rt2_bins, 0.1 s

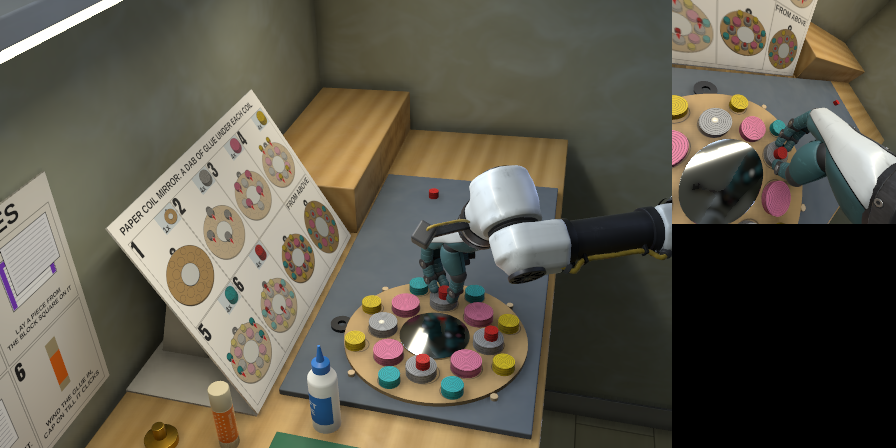R 337 -431 43, 0 1 -100, 30 -95 0, 18, tips 14 31 124, 23 63 125, 6 64 125, -10 42 57, -22 42 51. Base. Camera 553 383 684, -7 -85 -53, -99 12 -7

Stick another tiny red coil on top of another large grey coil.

0 128 128 128 128 128 128 183 128 128 128 128 129 128 129 127 128 128 129 131 127 129 128 128 128 128
